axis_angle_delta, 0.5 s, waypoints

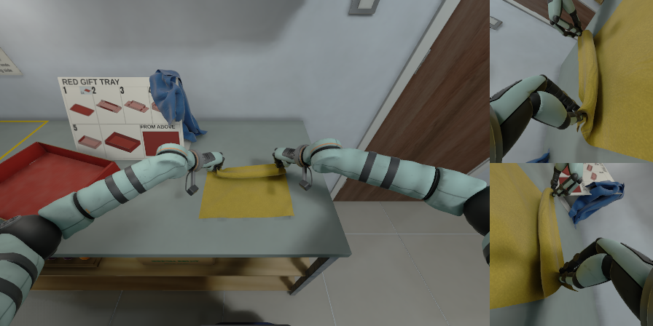R 615 -118 842, 36 -1 -93, 56 80 21, 0, tips 14 31 105, 20 39 105, 2 38 106. L 607 95 832, 37 -1 -93, -54 81 -22, 0, tips 12 -30 104, 15 -42 105, 3 -35 103. Base. Head 0 36. Camera 178 0 1315, 68 0 -73, 0 -100 0

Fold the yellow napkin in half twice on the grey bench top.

right position: -5.6 0.0 -0.7; rotation: -0.02 -1.00 -0.02 3.9; thumb: 0.0 2.0 -0.8; index: -0.4 -1.1 -0.6; middle: 0.2 -0.6 -0.3
left position: -4.8 0.1 -0.6; rotation: -0.01 -1.00 0.05 3.6; gripper: 0.0; thumb: 0.3 -1.6 -0.6; index: 0.2 1.2 -0.5; middle: 0.1 0.2 -0.1
base: 0.0 0.0 0.0
head: 0.1 0.1
